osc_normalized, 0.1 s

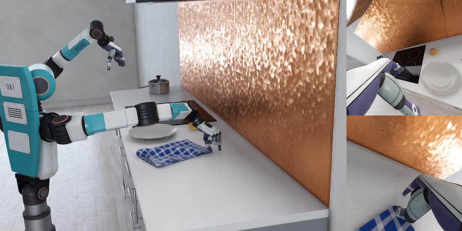R 603 -598 935, 1 -9 -100, 17 -98 9, 15, tips 15 23 122, 15 71 123, 6 36 87, -8 32 78, -18 32 70. L 560 -54 1314, 0 0 -100, -100 0 0, 93, tips 15 10 122, 21 -103 119, 4 -105 123, -13 -106 119, -28 -102 98. Camera -1073 -1524 1615, 79 55 -26, 56 -83 -5

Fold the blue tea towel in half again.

[0.001, -0.013, 0.035, 0.000, 0.000, 0.000, 0.67, 0.000, 0.000, 0.000, 0.000, 0.000, 0.000, 0.000, 0.000, 0.000, 0.000, 0.000, 0.000, 0.000, 0.000, 0.000, 0.000, 0.000, 0.000, 0.000, 0.000, 0.000, -1.00, 0.000, 0.000, 0.000, 0.000, 0.000, 0.000, 0.000, 0.000, 0.000, 0.000, 0.000, 0.000, 0.000, 0.000, 0.000]
